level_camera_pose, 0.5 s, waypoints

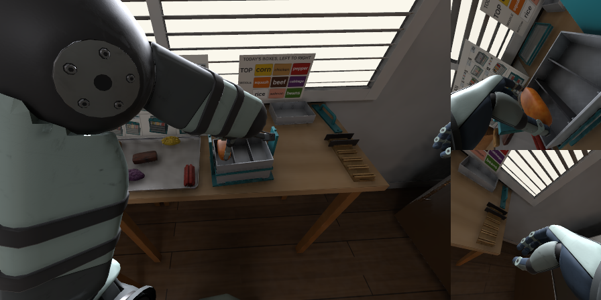R 454 279 271, 0 100 0, 45 0 89, 12, tips 13 27 105, 20 52 105, 6 52 105, -8 34 55. L -4 397 400, -18 98 -3, 14 -1 -99, 52, tips 13 4 105, 13 -83 106, 5 -38 53, -8 -36 47. Base. Head 21 46. Camera 515, 0 72 70, 100 0 0
R614570318500600500545500589012t500500500i500500500m500500500r500500500 L499599350482598497514499401052t500500500i500500500m500500500r500500500 B500500500 E500500

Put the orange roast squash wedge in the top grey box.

R614570318500600500544500590012m500499500 L499607350482598497514499401037t501487501i501513502r500501501
